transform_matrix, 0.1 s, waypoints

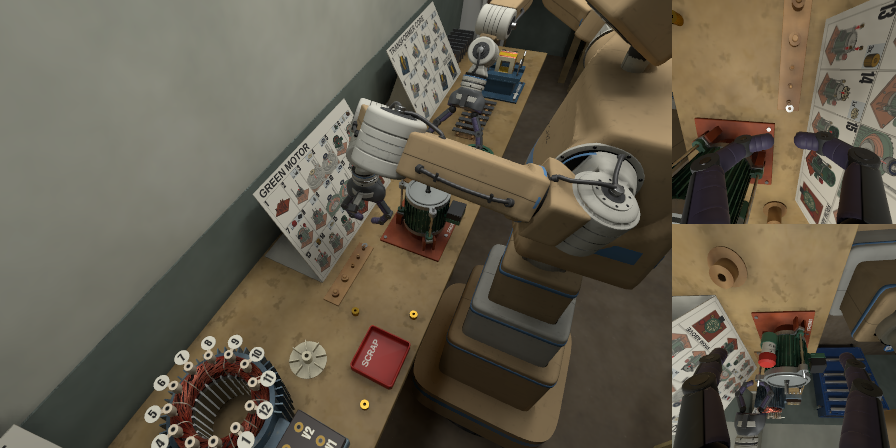R 312 -117 181, 5 54 -84, -100 9 0, 126, tips 0 -75 146, 0 74 147. L 426 172 115, 0 0 -100, 99 11 0, 20, tips 0 19 130, 0 -18 131. Base. Camera 124 745 862, 38 -54 -76, -87 -48 -9
right matrix: -0.079 -0.996 0.046 0.312 -0.836 0.091 0.542 -0.117 -0.544 0.004 -0.839 0.181; gripper: 0.126; thumb: 0.000 -0.075 0.146; index: 0.000 0.074 0.147
left matrix: -0.112 0.994 -0.003 0.426 0.994 0.112 0.000 0.172 0.000 -0.003 -1.000 0.115; gripper: 0.020; thumb: 0.000 0.019 0.130; index: 0.000 -0.018 0.131
base: 0.000 0.000 0.000

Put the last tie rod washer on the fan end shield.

right matrix: -0.079 -0.996 0.046 0.312 -0.835 0.091 0.542 -0.118 -0.544 0.004 -0.839 0.181
left matrix: -0.145 0.989 0.002 0.434 0.989 0.145 -0.003 0.173 -0.003 0.002 -1.000 0.076; gripper: 0.019; thumb: 0.000 0.018 0.130; index: 0.000 -0.018 0.130
